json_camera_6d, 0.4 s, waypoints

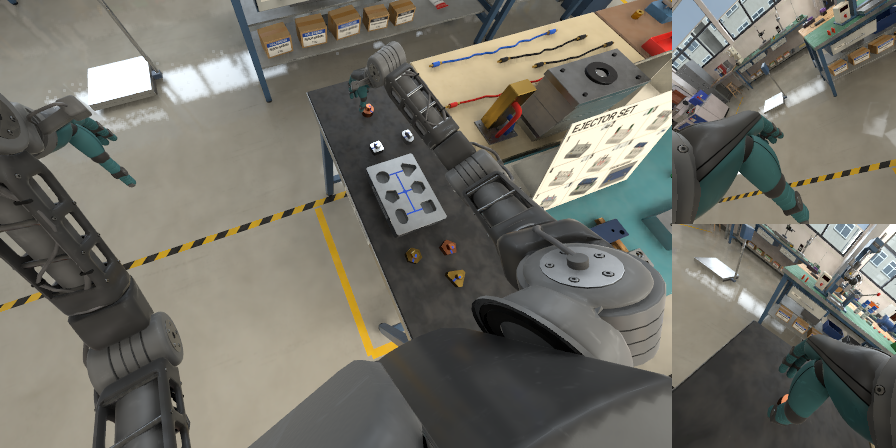R 75 -421 769, 0 32 95, -35 -89 30, 51, tips 15 14 124, 24 80 125, 7 80 125, -10 40 66. L -408 -123 417, 0 31 95, 59 77 -25, 96, tips 15 12 123, 21 -106 124, 4 -106 125, -13 -107 122. Base. Camera 685, 0 -31 -95
{"right": {"position": [0.075, -0.421, 0.769], "rotation": [-0.938, 0.329, -0.107, -0.346, -0.890, 0.298], "gripper": 0.051, "thumb": [0.015, 0.014, 0.124], "index": [0.024, 0.080, 0.125], "middle": [0.007, 0.080, 0.125], "ring": [-0.010, 0.040, 0.066]}, "left": {"position": [-0.408, -0.123, 0.417], "rotation": [0.809, -0.559, 0.184, 0.588, 0.768, -0.253], "gripper": 0.096, "thumb": [0.015, 0.012, 0.123], "index": [0.021, -0.106, 0.124], "middle": [0.004, -0.106, 0.125], "ring": [-0.013, -0.107, 0.122]}, "base": [0.000, 0.000, 0.000]}

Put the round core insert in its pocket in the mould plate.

{"right": {"position": [0.105, -0.436, 0.785], "rotation": [-0.939, 0.328, -0.107, -0.345, -0.890, 0.298], "gripper": 0.043, "thumb": [0.015, 0.022, 0.123], "index": [0.024, 0.075, 0.124], "middle": [0.007, 0.076, 0.124], "ring": [-0.010, 0.040, 0.065]}, "left": {"position": [-0.408, -0.123, 0.417], "rotation": [0.809, -0.559, 0.184, 0.588, 0.768, -0.253], "gripper": 0.096, "thumb": [0.015, 0.012, 0.123], "index": [0.021, -0.106, 0.124], "middle": [0.004, -0.106, 0.125], "ring": [-0.013, -0.107, 0.122]}, "base": [0.000, 0.000, 0.000]}
